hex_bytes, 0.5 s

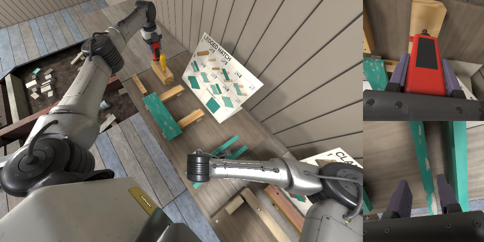R 97 561 39, 26 95 17, 53 1 -85, 42. L -156 502 672, 6 99 -9, 83 0 55, 42. Base. Head 41 68. Camera 713, 0 93 38, 100 0 0

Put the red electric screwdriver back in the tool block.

8008008008008008008E08067FD83B800800800AB9800800800800800
